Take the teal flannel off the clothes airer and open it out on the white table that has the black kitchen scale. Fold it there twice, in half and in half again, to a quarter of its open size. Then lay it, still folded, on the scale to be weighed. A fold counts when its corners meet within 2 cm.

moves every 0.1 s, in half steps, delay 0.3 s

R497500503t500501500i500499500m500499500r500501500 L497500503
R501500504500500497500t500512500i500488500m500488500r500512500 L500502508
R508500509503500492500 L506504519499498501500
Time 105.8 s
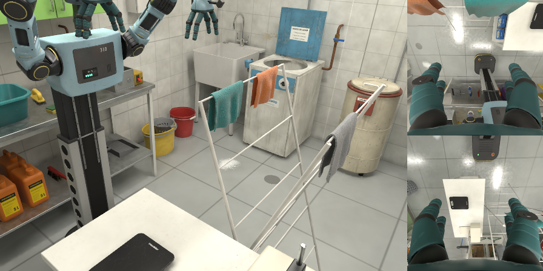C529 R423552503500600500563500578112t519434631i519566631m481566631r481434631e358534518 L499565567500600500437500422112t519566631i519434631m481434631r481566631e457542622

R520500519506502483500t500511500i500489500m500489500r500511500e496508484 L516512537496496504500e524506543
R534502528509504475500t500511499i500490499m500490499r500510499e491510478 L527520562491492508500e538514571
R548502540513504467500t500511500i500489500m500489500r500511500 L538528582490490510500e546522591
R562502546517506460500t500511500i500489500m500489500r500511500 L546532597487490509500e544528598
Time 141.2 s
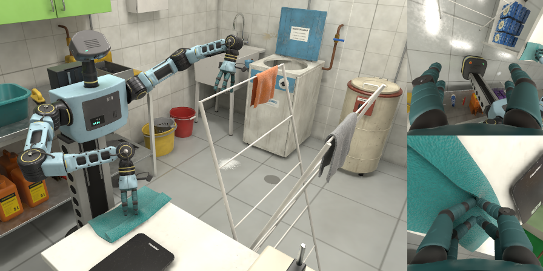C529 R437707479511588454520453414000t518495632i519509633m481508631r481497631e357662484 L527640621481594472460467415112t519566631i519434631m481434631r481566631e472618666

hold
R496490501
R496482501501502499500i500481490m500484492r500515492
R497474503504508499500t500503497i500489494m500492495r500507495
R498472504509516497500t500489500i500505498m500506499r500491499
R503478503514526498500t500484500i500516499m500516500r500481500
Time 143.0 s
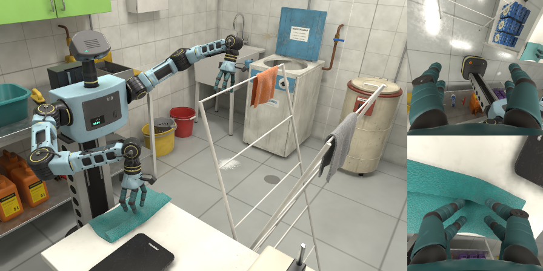C529 R440703480499598480466481408033t518475631i519525631m481525631r481476631e365662486 L527640621481594472460467415112t519566631i519434631m481434631r481566631e472618666

R504508502520534495500
R501518501513524496500
R501526501509516497500
R499528501
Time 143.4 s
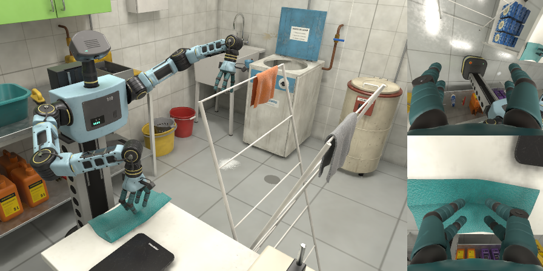C529 R441703481499600493444494417033t518475631i519525631m481525631r481476631e367663487 L527640621481594472460467415112t519566631i519434631m481434631r481566631e472618666

R497522500
R497512500
hold
hold
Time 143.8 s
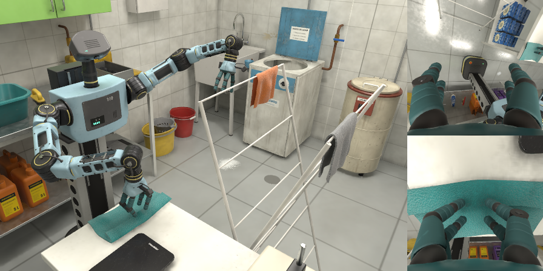C529 R442707481500600500435500424033t518475631i519525631m481525631r481476631e367666488 L527640621481594472460467415112t519566631i519434631m481434631r481566631e472618666

hold
R496500501r500501500
R494500503t500504499i500493498m500493498r500507498
R493498504t500509497i500487496m500487496r500513496
R494498503t500511497i500483495m500483495r500517495
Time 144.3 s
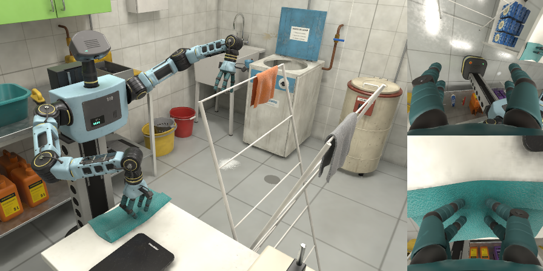C529 R442708481500600500435500424033t518475631i519525631m481525631r481476631e366666488 L527640621481594472460467415112t519566631i519434631m481434631r481566631e472618666

Rt500509498i500486496m500486496r500514496
Rt500507498i500490497m500490497r500510497
Rt500506499i500493498m500493498r500507498
Rt500506499i500494499m500495499
